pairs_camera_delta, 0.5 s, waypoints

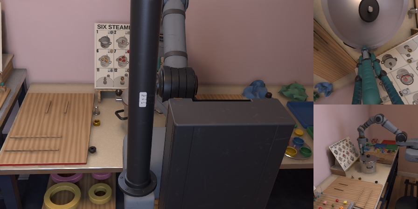R 10 -100 1432, -6 84 54, -96 10 -26, 27. Base. Camera 864, 7 -84 -54

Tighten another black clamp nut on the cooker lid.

rotation rx=+0.0 ry=+0.1 rz=+0.1 grip=+15 | base forward=+0 left=+0 turn_left=+0.0
